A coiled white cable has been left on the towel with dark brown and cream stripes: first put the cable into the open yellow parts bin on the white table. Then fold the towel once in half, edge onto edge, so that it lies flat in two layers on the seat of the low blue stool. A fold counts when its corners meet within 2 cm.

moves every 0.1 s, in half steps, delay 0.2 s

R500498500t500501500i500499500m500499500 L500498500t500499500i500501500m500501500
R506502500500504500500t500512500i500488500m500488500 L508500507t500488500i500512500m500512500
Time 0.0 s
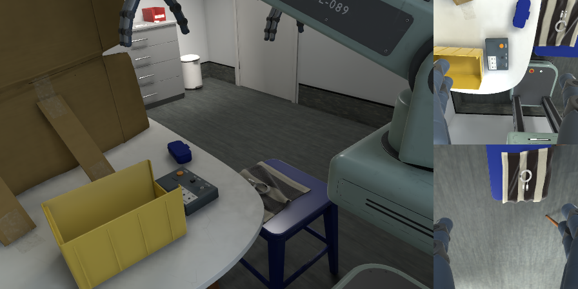C529 R552544515500600500420500439126t500425646i512574647m488574647e567490497 L464525433500600500579500561126t500575645i512426647m488426647e482474420

R515506498500508500500 L518504516i500512500m500512500
R530516497500518500500t500511499i500489499m500489499 L536510535t500489500i500511500m500511500
R542524495500526500500t500507499i500490499m500490499 L551516551t500493499i500510499m500510499
R555534492500534500500t500506500i500489500m500489500 L568522568t500494500i500504500m500504500
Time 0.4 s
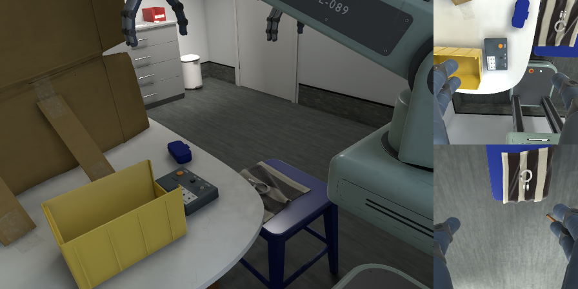C529 R554545515500600500418500442107t500437646i512561647m488561647e569491497 L466525435500600500579500561108t500563646i512438647m488438647e484475422

R566542492500542500500t500506500i500488500m500488500 L585528583t500494500i500504500m500504500
R573550490500548500500t500506500i500488500m500488500 L595530592t500502501i500503501m500503501
R576556490500550500500t500507500i500488500m500488500 L603532598t500493502i500511501m500511501
R574560488500552500500t500508500i500488500m500488500 L603536601t500498500i500502500m500502500
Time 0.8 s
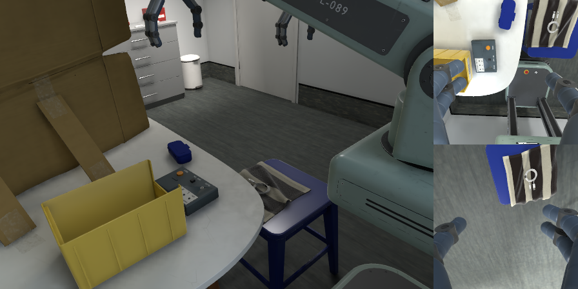C529 R563552514500600500408500461086t500445646i512548647m488548647e577497495 L478529447500600500579500561096t500557646i512444647m488444647e494478431

R573562490500552500500t500509500i500488500m500488500 L603540601t500495500i500502500m500502500
R569566491500552500500t500509500i500488500m500488500 L601546597t500487499i500508500m500508500
R566568492500552500500t500509500i500495500m500495500 L600554596t500501499i500498499m500498499
R563572492500552500500t500509500i500495500m500495500 L595564592i500496499m500496499
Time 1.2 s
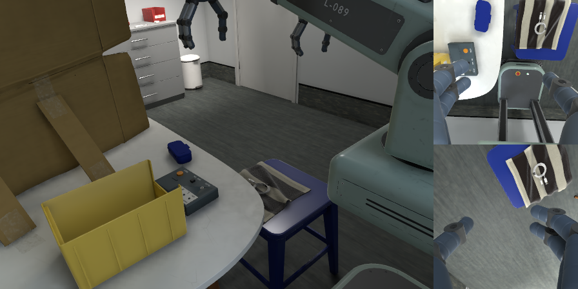C529 R575562513500600500401500488063t500454646i512534647m488534647e588506492 L494536463500600499579501561085t500552647i512450647m488450647e508484445

R560574492500552500500t500511500i500496500m500496500 L591574588
R558578492500552500500t500508500i500499500m500499500 L585586583
R553580491500552500500t500507499i500493499m500493499 L579598577
R549582493501552498500t500505500i500499500m500499500 L572608569
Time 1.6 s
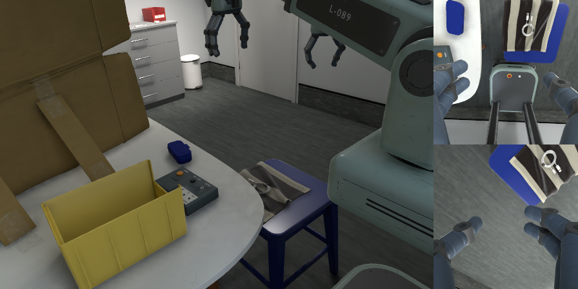C529 R584574511499600500401499517046t500466646i512529647m488529647e597516490 L508547477500600499579501561091t500555646i512446646m488446646e520493457

R546584493500552497500t500507499i500494499m500494499 L563616561
R542584495498552499500t500514497i500490498m500490498 L554624553
R538586493500552500500t500501500i500501500m500501500 L547630544
R532588494500552500500t500497501 L538636536
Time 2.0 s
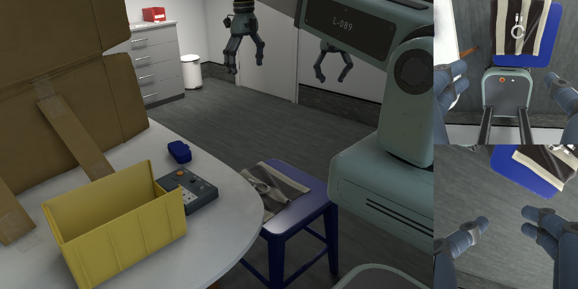C529 R592587511500600500410500544032t500474645i512524646m488524646e603526488 L519565488500600499579501561092t500555646i512446646m488446646e529508466

R529588494500550500500 L530640526
R525582496500546500500 L523644520
R521574497500542500500 L517646515
R515558498501534498500t500499500 L514646512
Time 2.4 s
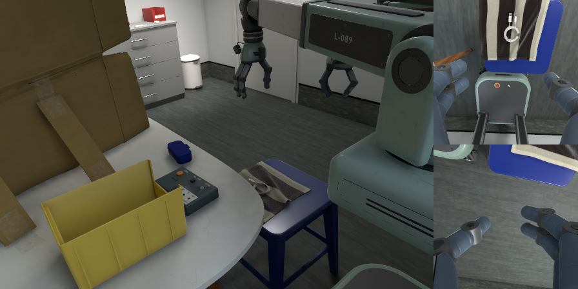C529 R597601510500600500426500567038t500472645i512527646m488527646e607538487 L524587493500600499579500561092t500555646i512446646m488446646e533527470

R511544499501526498500 L512646511
R507528498500516500500 L511646509
L511646509
L509646508
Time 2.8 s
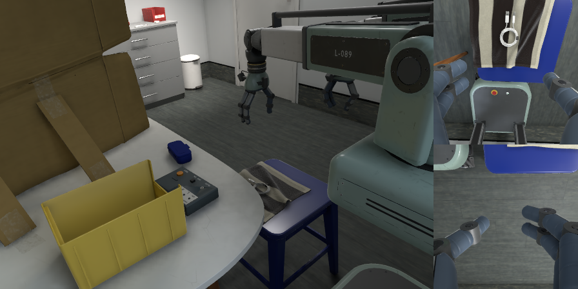C529 R599610510500600500438500578039t500471645i512527646m488527646e609544487 L526611495500600499579500561092t500555646i512446646m488446646e534546472

L509642508
L509632508
L508616507
L506592505
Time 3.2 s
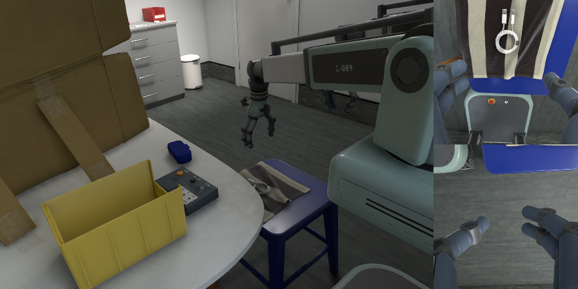C529 R599610509500600500439500579039t500471645i512527646m488527646e609545487 L528634497500600500579500561092t500555646i512446646m488446646e535566474

L505570504
L503544503
L503524500
hold
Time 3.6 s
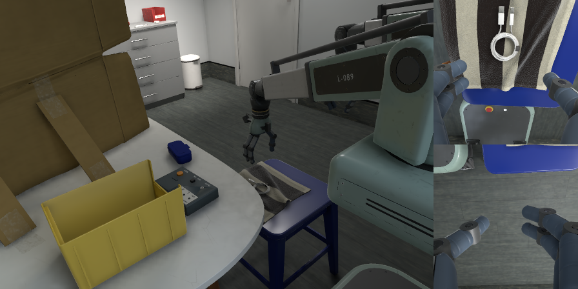C529 R599610509500600500439500579039t500471645i512527646m488527646e609545487 L528647498500600500579500561092t500555646i512446646m488446646e536577476

hold
hold
L500498500
hold
hold
R498496499 L499496502
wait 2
R500498500
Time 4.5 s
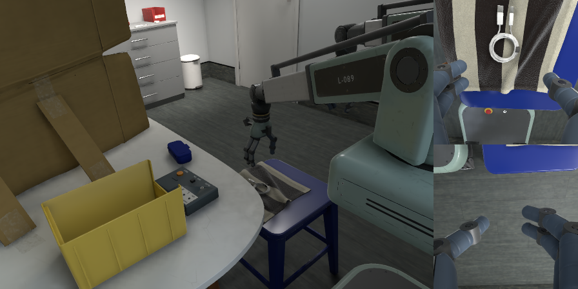C529 R599610509500600500439500579039t500471645i512527646m488527646e609545487 L529648498500600500579500561092t500555646i512446646m488446646e536578476

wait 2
R500500500 L501500498
R500508500e500510497 L501508498e500510500
R500524500e500524497 L501524498e500526500
R498542499e500542497 L500542500e497544500
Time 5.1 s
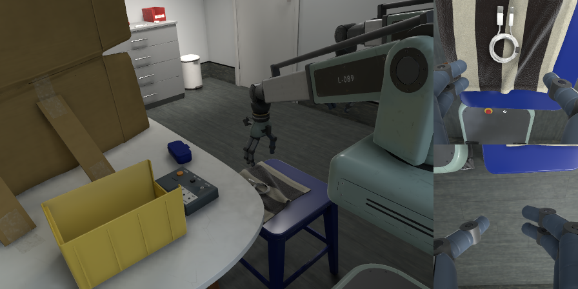C529 R599610510500600500439500579039t500471645i512527646m488527646e609545487 L529648498500600500579500561092t500555646i512446646m488446646e536578475

R498558499e500558497 L500558500e499558502
R498562499e500562497 L500564500e499564502
R500560500e500560497 L498560499e500562500
R500554500e500556497 L498554499e500556500
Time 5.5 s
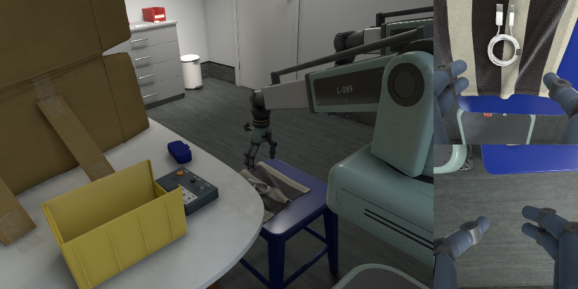C529 R599619509500600499439500579039t500471645i512527646m488527646e609553487 L529657498500600500579500561092t500555646i512446646m488446646e536586476

R500554500e500556497 L498552499e500554500
R501552498e500554497 L500552500e500554500
R500548500e500552497 L500550500e500552500
R500548500e500550497 L500548500e500552500
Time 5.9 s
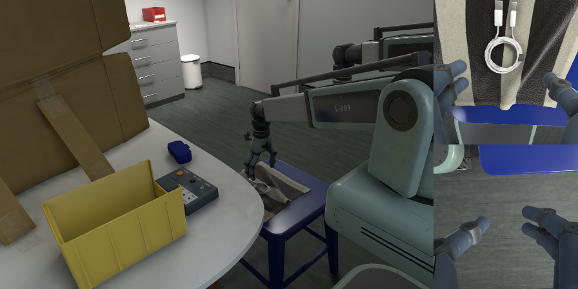C529 R599628509500600500439500579039t500471645i512527646m488527646e609562487 L529665498500600500579500561092t500555646i512446646m488446646e536595476

R500540500e500544497 L500542500e500546500
R500528500e500532497 L500526500e500530500
hold
hold
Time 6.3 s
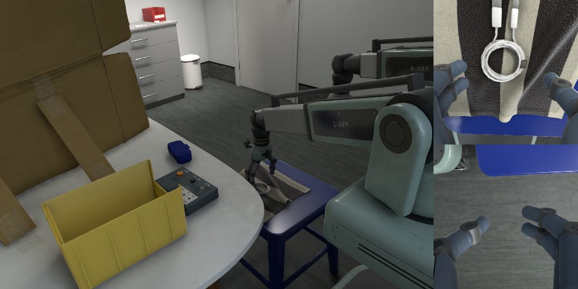C529 R599635509500600500439500579039t500471645i512527646m488527646e609569487 L529673498500600500579500561092t500555646i512446646m488446646e536602476

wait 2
L500502500
L497506500
L497510500
L496512499
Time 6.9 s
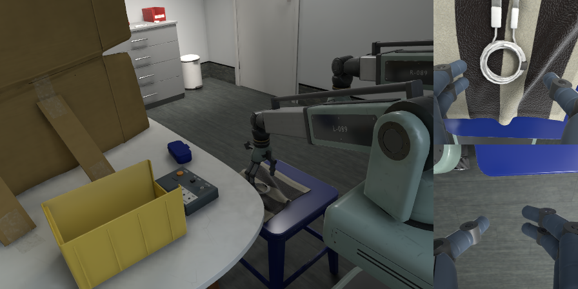C529 R599635510500600500439500579039t500471645i512527646m488527646e609570487 L529673498500600500579500561092t500555646i512446646m488446646e536603476

L496514499
L496514499
L494514500
L494514500
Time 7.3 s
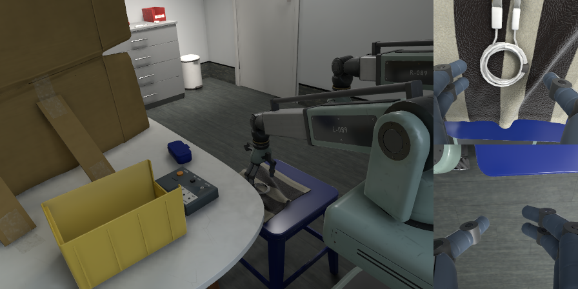C529 R599635510500600500439500579039t500471645i512527646m488527646e609570487 L528675498500600500579500561092t500555646i512446646m488446646e535605476

L496514499
L498514499
L498512499
L500512500
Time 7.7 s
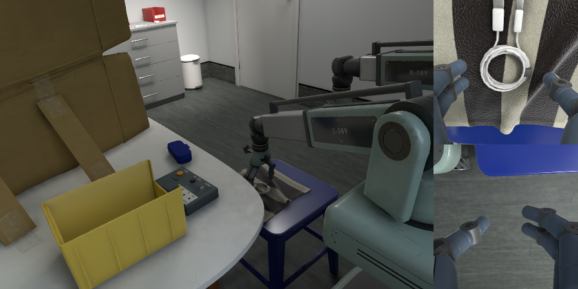C529 R599635510500600500439500579039t500471645i512527646m488527646e609570487 L527678498500600500579500561092t500555646i512446646m488446646e535607476

L500512500
L500514500
L500514500
L500514500
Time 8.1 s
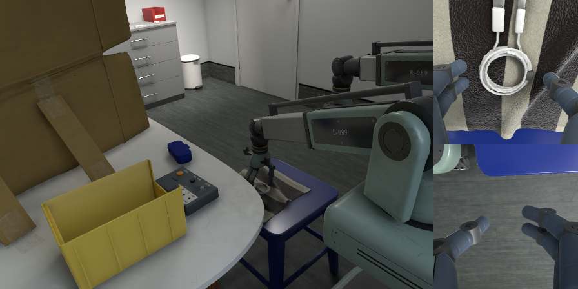C529 R599635510500600500439500579039t500471645i512527646m488527646e609570487 L527680498500600500579500561092t500555646i512446646m488446646e535609476

L500512500
L500512500
L500512500
L498512499
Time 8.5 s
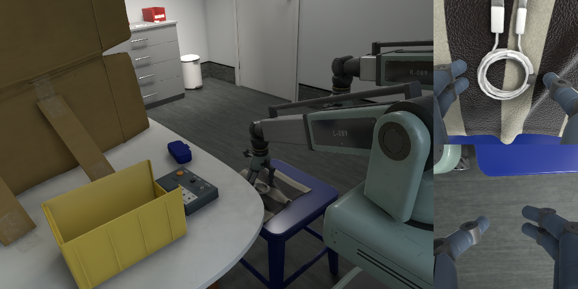C529 R599635510500600500439500579039t500471645i512527646m488527646e609570487 L527682498500600500579500561092t500555646i512446646m488446646e535611476

L498512499
L500498500
hold
L500498500
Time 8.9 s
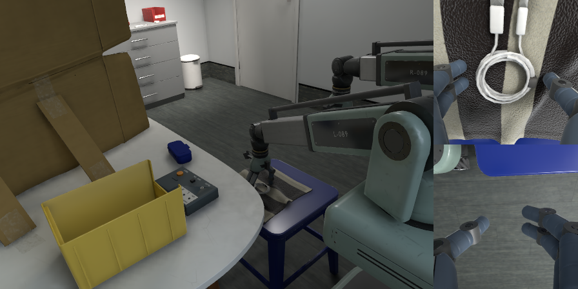C529 R599635509500600500439500579039t500471645i512527646m488527646e609570487 L527683498500600500579500561092t500555646i512446646m488446646e535612476

Li500500501m500500501
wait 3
L498496499
L498494499t500494500i500505500m500505500
Lt500488500i500511500m500511500
hold
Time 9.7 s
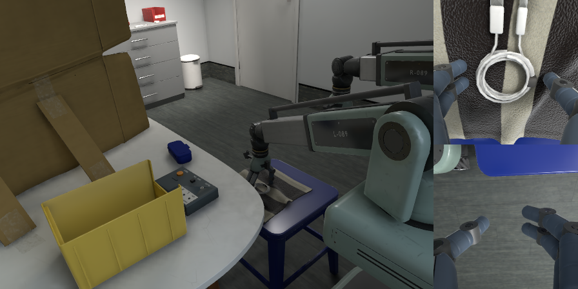C529 R599635510500600500439500579039t500471645i512527646m488527646e609570487 L527683498500600500579500561092t500555646i512446647m488446647e535612476

Lt500492500i500511500m500511500
Lt500496500i500511500m500511500
Lt500496500i500504500m500504500
Lt500506500
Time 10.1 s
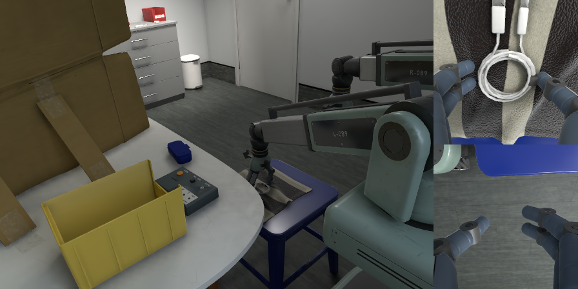C529 R599635510500600500439500579039t500471645i512527646m488527646e609570487 L527683498500600500579500561069t500544646i512458647m488458647e535611476

Lt500497500i500506499m500506499
Lt500491499i500511498m500511498
Lt500485498i500513498m500513498
hold
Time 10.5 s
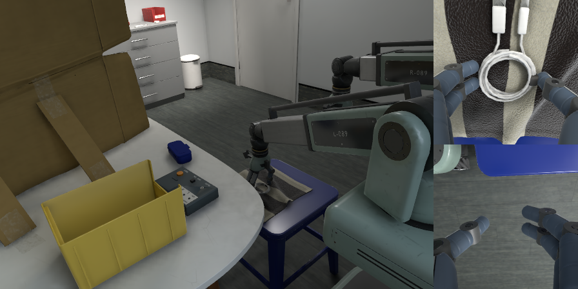C529 R599635510500600500439500579039t500471645i512527646m488527646e609570487 L527683498500600500579500561067t500545646i512462647m488462647e535611476

Lt500486499i500512499m500512499
Lt500486499
hold
Li500512498m500512498
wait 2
L500482500
L500462500
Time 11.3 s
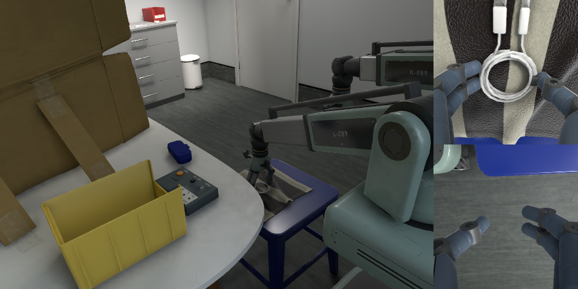C529 R599635510500600500439500579039t500471645i512527646m488527646e609570487 L527683498500600500579500561064t500545645i512464647m488463647e535611476

L498434499
L498410496
L495384493
L495366490
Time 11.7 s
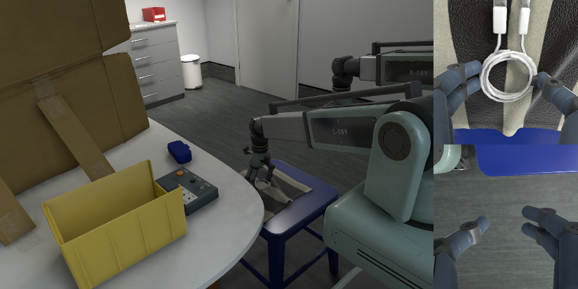C529 R599635510500600500439500579039t500471645i512527646m488527646e609570487 L527675498500600500579500561064t500545646i512464647m488463647e535604475

L491354486
L489348482
L487348478
L484348475
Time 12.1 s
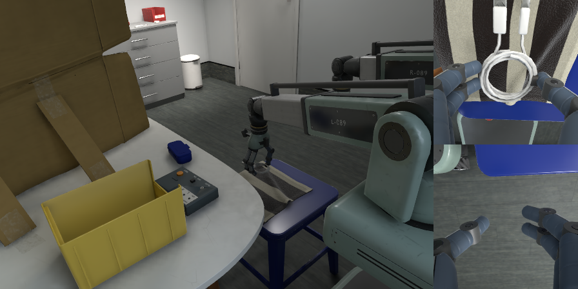C529 R599635510500600500439500579039t500471645i512527646m488527646e609570487 L526653496500600500579500561064t500545646i512464647m488463647e534586473

L484348473
L481348470
L480348469
L478350465
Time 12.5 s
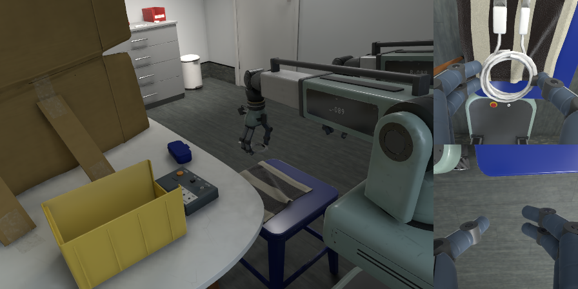C529 R599635510500600500439500579039t500471645i512527646m488527646e609570487 L524629492500600500579500561064t500545646i512464647m488463647e533565468

L473354458
L469358451
L461366439
L453374426
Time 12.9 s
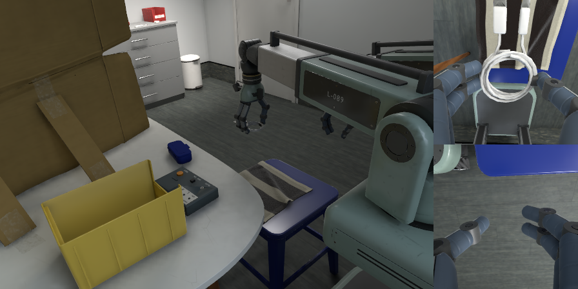C529 R599635510500600500439500579039t500471645i512527646m488527646e609570487 L520606486500600500579500561064t500545646i512464647m488463647e530546462

L445388414
L437400402
L432416392
L426430384
